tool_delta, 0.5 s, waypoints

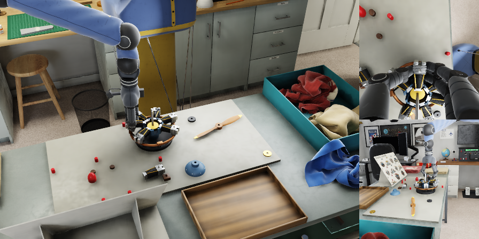R -193 912 1135, -4 100 -1, -12 0 99, 23, tips 0 -24 175, 15 23 178, -15 22 177. Base. Camera 1014, -1 62 78, 100 1 0

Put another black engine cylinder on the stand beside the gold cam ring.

R499499509500501500485t500522491i500482494m500483494 B500500500
